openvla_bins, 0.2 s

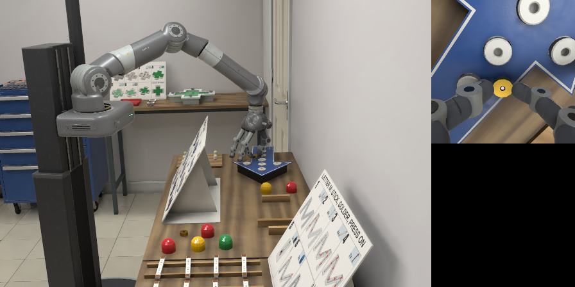R 168 37 2113, 0 96 27, -86 14 -48, 21, tips 0 -23 175, 30 94 176, 0 21 177, -30 95 176. Base. Camera 700, -3 -96 -28

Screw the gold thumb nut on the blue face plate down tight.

128 127 128 127 97 119 43 128 126 128 128 128 128 128 129 128 128 128 128 128 128 128
